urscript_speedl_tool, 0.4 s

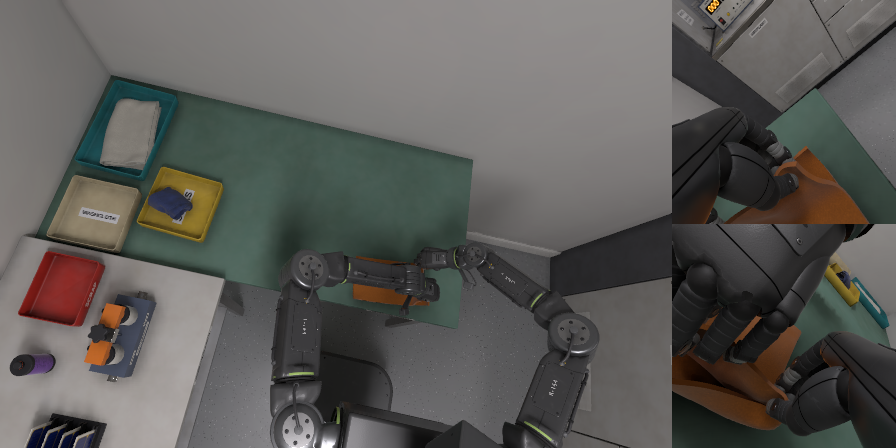R 397 1143 234, -3 100 3, -99 -4 10, 0, tips 14 35 103, 17 47 106, 4 43 104, -11 40 103, -23 40 92. L 386 1141 140, -2 100 1, -99 -2 10, 0, tips 12 -37 103, 17 -49 105, 4 -47 105, -10 -44 102, -24 -45 92. Base. Camera 1213, 10 95 30, 99 -11 0

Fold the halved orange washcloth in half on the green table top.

speedl(in_tool([0.000, 0.066, -0.051, 0.23, -0.05, 0.01]), a=5) # right
rq_move(255) # right
set_thumb([0.000, 0.000, 0.000]) # right
set_index([0.000, 0.000, 0.000]) # right
set_middle([0.000, 0.000, 0.000]) # right
set_ring([0.000, 0.000, 0.000]) # right
set_little([0.000, 0.000, 0.000]) # right
speedl(in_tool([-0.001, 0.065, -0.049, 0.29, -0.01, 0.00]), a=5) # left
rq_move(255) # left
set_thumb([0.000, 0.000, 0.000]) # left
set_index([0.000, 0.003, -0.002]) # left
set_middle([0.000, 0.003, -0.001]) # left
set_ring([0.000, 0.000, 0.000]) # left
set_little([0.000, 0.000, 0.000]) # left
set_base([0.000, 0.000, 0.000])
